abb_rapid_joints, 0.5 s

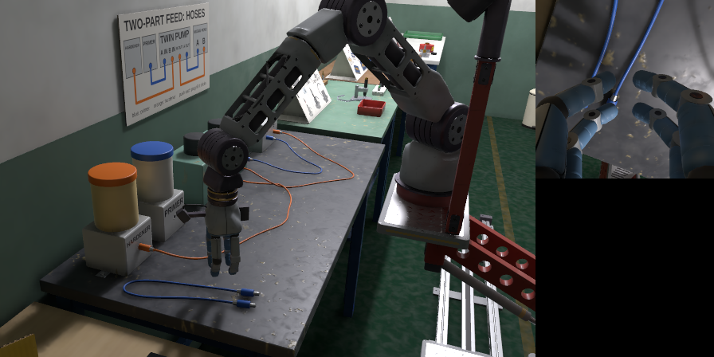R joints -53 46 90 0 45 109, 652 497 68, 0 0 -100, 55 -83 0, 16, tips 18 -16 147, 18 16 147, -18 15 146, -18 -16 147. Torso joints 430. Base. Camera 281 1323 654, 29 -87 -39, -94 -33 4
MoveAbsJ [-52.7,45.6,89.6,-0.2,44.8,109.2], vmax, fine, tool0;
g_MoveTo 15.6;
Set_thumb [18.4,-15.9,146.9];
Set_index [18.4,15.7,146.5];
Set_middle [-18.4,15.4,146.2];
Set_ring [-18.4,-15.8,146.6];
Set_torso [430.0];
Set_base [0.0,0.0,0.0];

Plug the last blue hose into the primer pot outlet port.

MoveAbsJ [-53.9,46.9,91.6,-0.2,41.5,130.2], vmax, fine, tool0;
Set_thumb [18.4,-15.6,146.7];
Set_index [18.4,15.5,146.8];
Set_middle [-18.4,15.6,146.7];
Set_ring [-18.4,-15.4,146.6];
Set_base [0.0,-0.2,0.0];
